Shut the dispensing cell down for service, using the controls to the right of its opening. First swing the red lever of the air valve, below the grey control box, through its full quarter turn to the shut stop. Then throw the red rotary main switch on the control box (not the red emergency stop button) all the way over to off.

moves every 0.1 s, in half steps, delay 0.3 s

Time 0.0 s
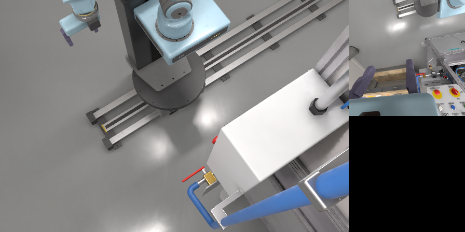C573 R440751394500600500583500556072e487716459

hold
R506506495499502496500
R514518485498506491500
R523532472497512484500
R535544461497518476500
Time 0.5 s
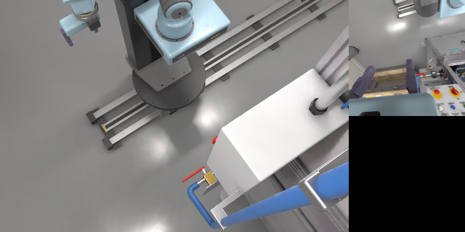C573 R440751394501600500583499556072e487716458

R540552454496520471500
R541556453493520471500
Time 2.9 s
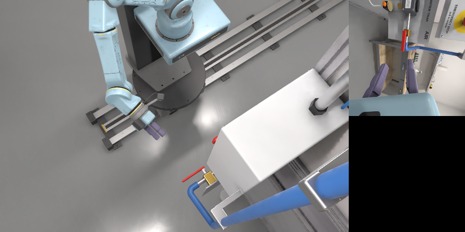C573 R494814328572529437536407498043e445745420

R541532437493522471500
R542528436493522471500
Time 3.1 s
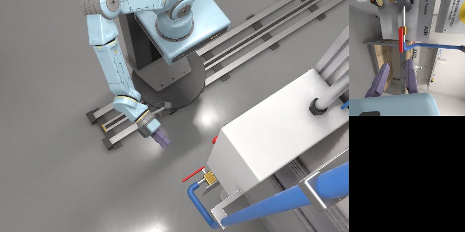C573 R499818321569519431525403498039e441753413

R539520439496520477500
R539514439497514484500e529546445
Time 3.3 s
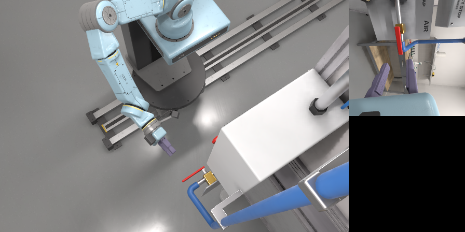C573 R503821315565510425513401498039e441761406

R536508444496508493500e525538456
R530504452497504497500
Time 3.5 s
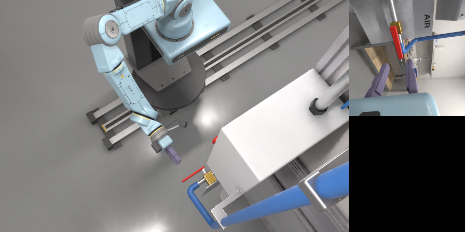C573 R508824308560503420504400499039e444767398

R525500465
R518500476
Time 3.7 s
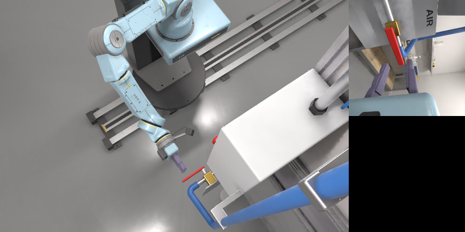C573 R512825301558501418500400500039e447771393

R509500486
hold
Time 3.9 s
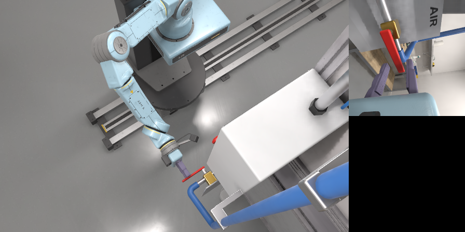C573 R515825297557500418500400500039e450773390

hold
R500500500
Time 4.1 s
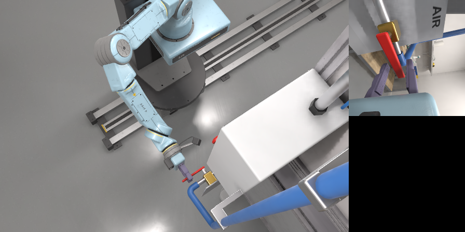C573 R516825296557500418500400500039e451773389

R500500500500500500484
R499506499
R497514497500500500463
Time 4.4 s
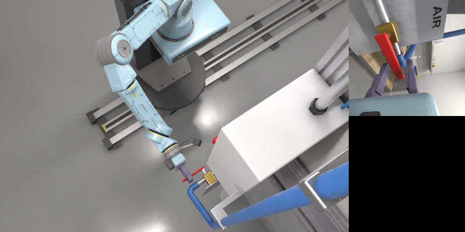C573 R516825296557500418500400500039e451773389

R497514497
R497504497
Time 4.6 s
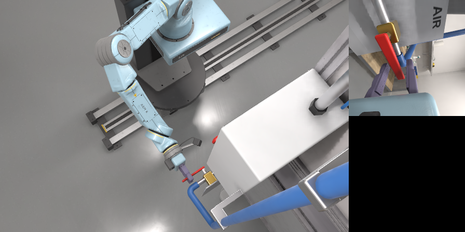C573 R516825296557500418500400500033e451774389

R497504497502500496500
R497508497505500490500
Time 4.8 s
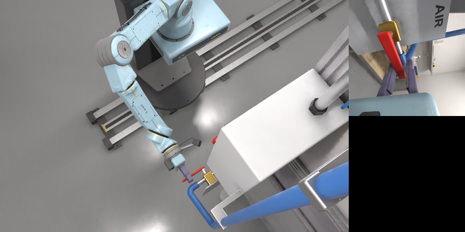C573 R516828295557500418500400500016e451775389

R497512497511500482500e486520499
R497518497517500474500e482528497
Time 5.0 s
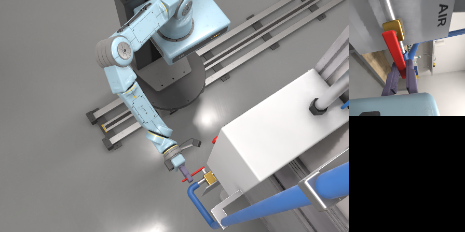C573 R516828295557500418500400500016e451775388

R497520497520500471500e482530497
R499520499520500471500e483530496
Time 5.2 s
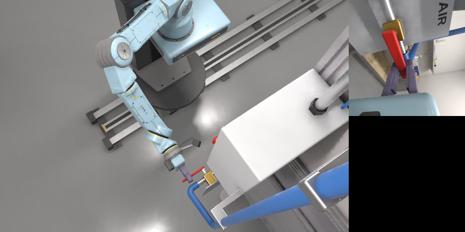C573 R516829295558500418495400497016e450777388

R499520499522500470500e485530498
R500522500523502469500e486530496
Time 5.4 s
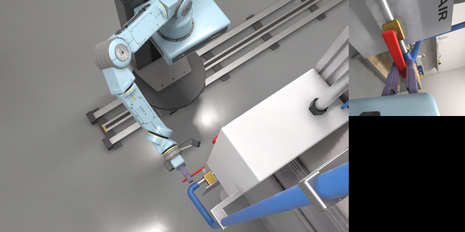C573 R516831295558500418485402490016e448780388

R501520501522502470500
R504520502522500470500
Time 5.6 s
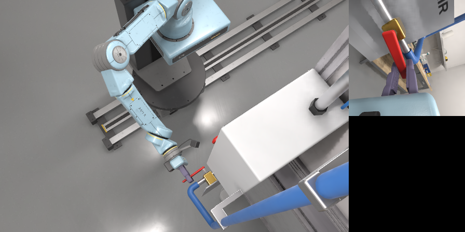C573 R516832295558500418475405482015e446783388

R504520502520500469500
R505518503522500467500
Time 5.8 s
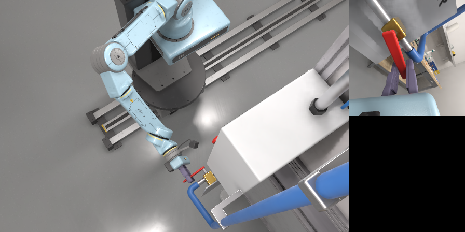C573 R516835296557500418464410475015e445786387

R507518505522500470500e489528499
R508516506522500470500e487530501
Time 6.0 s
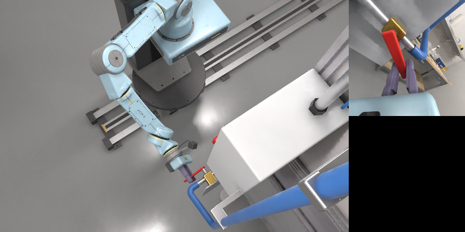C573 R517836296557500418454417468015e444789387

R508516506522500470500e489528499
R511514506522500470500e490526498
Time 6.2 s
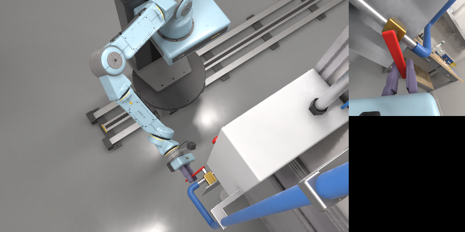C573 R518838297557499418445426462015e443792387

R511514506523500469500e492528499
R511514506523500469500
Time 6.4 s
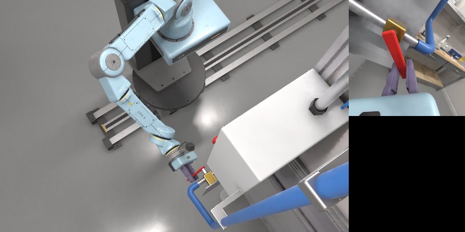C573 R519840297557500418437435457015e442795387

R512514508522500467500
R512512508522500467500
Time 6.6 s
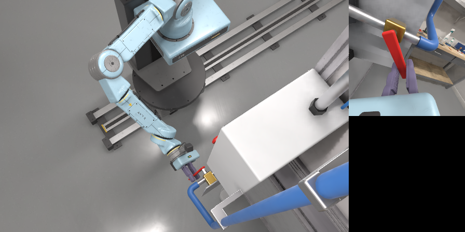C573 R520841298557500418431446452015e441797387

R512510508522500470500e490526501
R511510509522500470500e489528502
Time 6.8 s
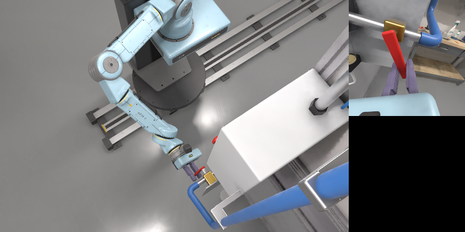C573 R521842299557500418425459448015e440800387

R512508511522500470500e493526501
R512508511522500470500
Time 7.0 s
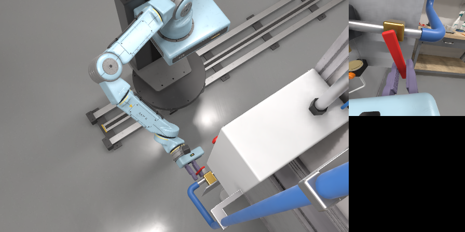C573 R523843300557499418421472445015e439803387

R511506509517500477500
R508506506512500484500
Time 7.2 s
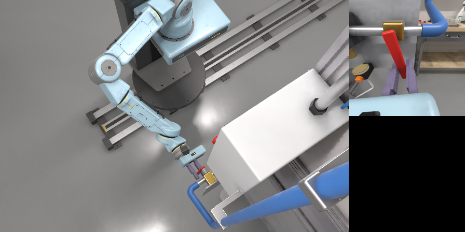C573 R524844301557500418419485444015e439805387

R503504503508500491500
R503504503505500493500
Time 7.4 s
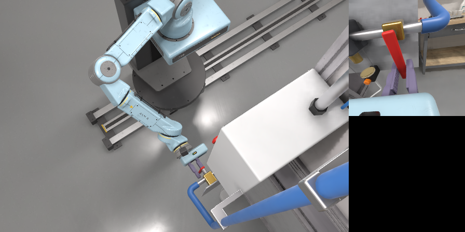C573 R526845302557500418418497443016e438807387

hold
hold
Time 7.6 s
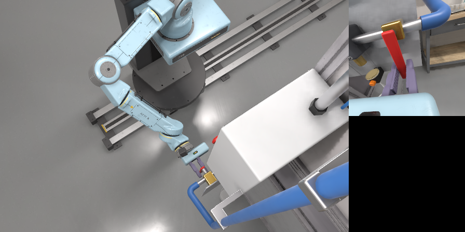C573 R526845303557500418418502443016e438807387

R503504503503500495516
hold
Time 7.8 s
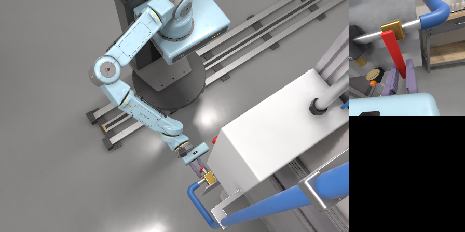C573 R526845303557500418418503443016e438807387

hold
R504500502501498499500
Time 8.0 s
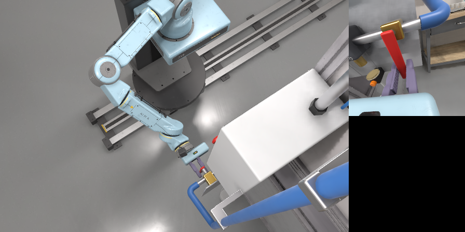C573 R526845303557500418418503443016e438808387

R501500504
R490500509
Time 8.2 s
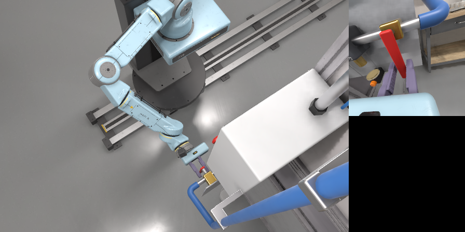C573 R526845303557500418418505444032e438808387

R478494520499500501500
R466476540497500505500e465472533
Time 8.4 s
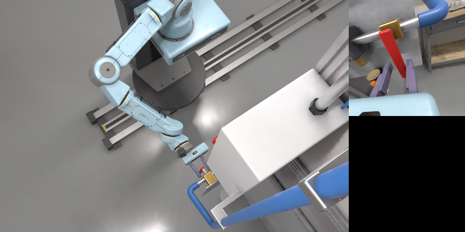C573 R526845303557500418418505443032e438808387

R469460559494500508500e462450542
R489442569e478430536
